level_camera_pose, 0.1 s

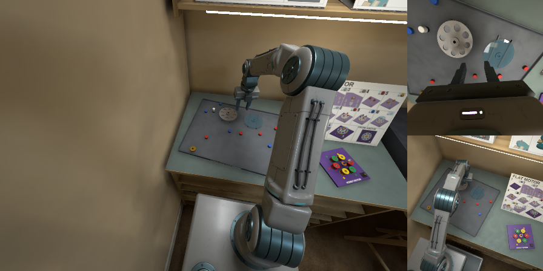R 207 570 611, 0 100 0, 100 0 7, 42. Base. Camera 682, 0 80 60, 100 0 0
R552642403500600500600500507042 B500500500

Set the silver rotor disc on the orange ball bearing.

R541647410500600501600500506042
